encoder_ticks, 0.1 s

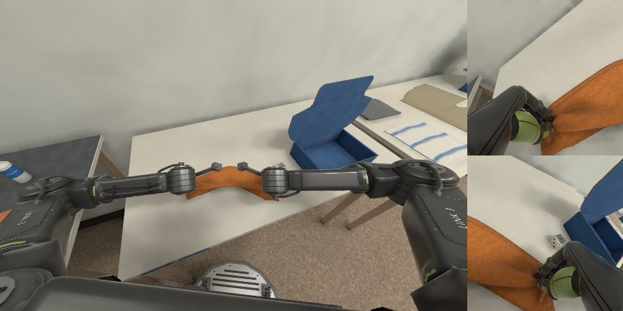R joints 74 31 -100 119 -144 97 -65, 429 -106 820, 0 0 -100, 91 -41 0, 0, tips 15 40 125, 25 49 125, 4 49 125, -12 48 122, -27 49 109. L joints 54 48 -79 128 26 -103 105, 405 200 821, 0 0 -100, -85 -53 0, 0, tips 15 -39 125, 23 -52 126, 4 -52 126, -12 -47 122, -27 -49 110. Torso joints 389. Base. Head 5 48. Camera 101 8 1356, 66 6 -75, 9 -100 0
2893,2404,913,3403,407,3154,1311,0,15,40,125,25,49,125,4,49,125,-12,48,122,-27,49,109,2662,2589,1152,3508,2339,873,3239,0,15,-39,125,23,-52,126,4,-52,126,-12,-47,122,-27,-49,110,389,0,0,2048,2106,2595

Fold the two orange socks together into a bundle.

2891,2403,910,3402,405,3153,1313,0,18,63,115,20,36,119,4,43,122,-12,47,122,-27,49,109,2659,2589,1150,3506,2334,877,3240,0,17,-63,115,20,-38,120,5,-46,123,-12,-48,122,-27,-50,110,389,0,0,2048,2106,2595
